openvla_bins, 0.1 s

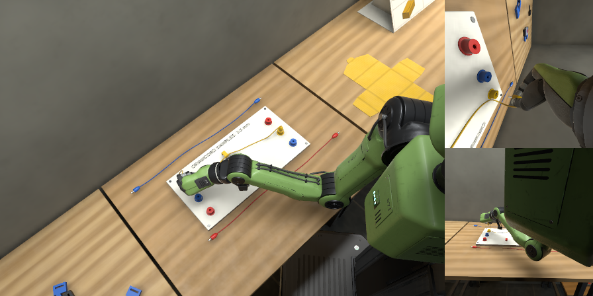R -121 96 1131, -50 -19 85, -75 59 -31, 2, tips 17 35 125, 16 58 125, 7 45 65, -10 42 57. Base. Camera 1104, -6 -50 -86

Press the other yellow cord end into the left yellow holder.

129 130 132 128 128 128 0 128 128 128 128 128 128 128 128 128 128 128 128 128 128 128
